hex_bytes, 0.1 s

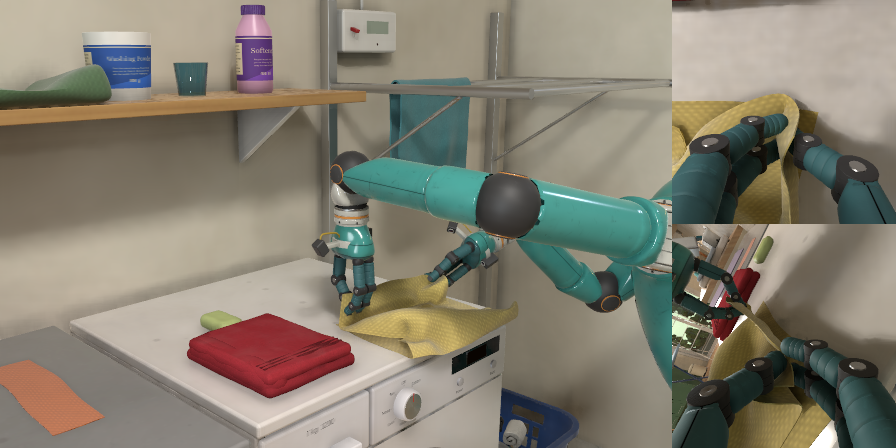R 191 420 1337, -79 37 -48, -7 73 68, 0, tips 0 -6 146, 12 6 147, -12 6 147. L 26 420 1184, 0 100 0, -63 0 78, 0, tips 0 5 147, 12 -5 147, -12 -4 148. Camera 1317, 0 23 97, 100 0 0

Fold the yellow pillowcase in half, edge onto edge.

81E80B7FD80D8127F3FFF80080080080080080080080080080B81B802800800800FFF800800800800800800800800800
